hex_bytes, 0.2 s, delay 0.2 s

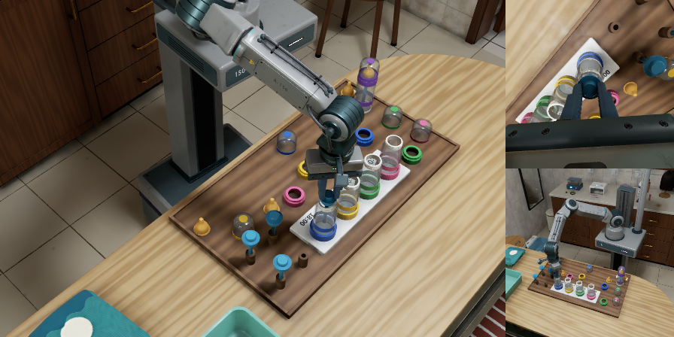R 177 1094 881, 0 100 0, -99 0 -11, 21. Base. Camera 1260, 1 76 65, 100 -1 0

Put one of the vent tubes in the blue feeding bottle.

80180585B800800800E43800800800
